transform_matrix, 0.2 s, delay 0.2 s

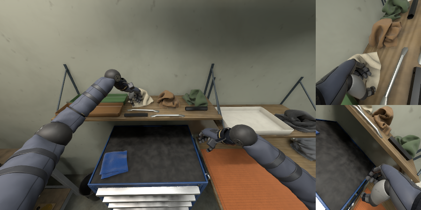R 472 -243 1188, 0 -1 -100, 96 30 0, 37, tips 15 21 124, 21 73 126, 4 73 125, -13 73 122, -28 75 109. L 702 141 1302, 0 0 -100, -81 59 0, 31, tips 15 -24 125, 21 -70 125, 4 -70 125, -13 -71 121, -27 -72 109. Base. Head 0 34. Camera 138 0 1670, 83 0 -56, 0 -100 0
right matrix: -0.295 0.955 0.003 0.472 0.955 0.295 -0.007 -0.243 -0.008 0.001 -1.000 1.188; gripper: 0.037; thumb: 0.015 0.021 0.124; index: 0.021 0.073 0.126; middle: 0.004 0.073 0.125; ring: -0.013 0.073 0.122; little: -0.028 0.075 0.109
left matrix: -0.586 -0.810 0.003 0.702 -0.810 0.586 0.002 0.141 -0.003 -0.001 -1.000 1.302; gripper: 0.031; thumb: 0.015 -0.024 0.125; index: 0.021 -0.070 0.125; middle: 0.004 -0.070 0.125; ring: -0.013 -0.071 0.121; little: -0.027 -0.072 0.109
base: 0.000 0.000 0.000
head: 0.001 0.600

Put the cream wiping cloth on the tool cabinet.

right matrix: -0.295 0.955 0.002 0.472 0.955 0.295 -0.007 -0.243 -0.007 0.000 -1.000 1.188; thumb: 0.015 0.020 0.124; index: 0.021 0.073 0.125
left matrix: -0.586 -0.811 0.002 0.703 -0.811 0.586 0.002 0.141 -0.003 -0.001 -1.000 1.299; middle: 0.004 -0.070 0.126; little: -0.028 -0.072 0.110
